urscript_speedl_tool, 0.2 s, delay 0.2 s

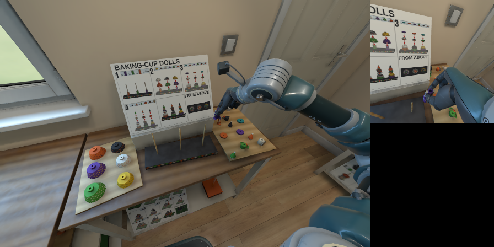R 133 296 392, -36 93 12, 31 0 95, 3, tips 15 33 124, 16 57 125, 7 45 64, -10 42 58, -22 41 52. Base. Head -14 43. Camera 1286, 0 68 73, 100 0 0

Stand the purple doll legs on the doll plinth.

speedl(in_tool([0.049, -0.045, 0.037, 0.00, 0.00, 0.00]), a=5)
rq_move(255)
set_thumb([0.000, 0.000, 0.000])
set_index([0.000, 0.000, 0.000])
set_middle([0.000, 0.000, 0.000])
set_ring([0.000, 0.000, 0.000])
set_little([0.000, 0.000, 0.000])
set_base([0.000, 0.000, 0.00])
set_head([0.00, 0.00])
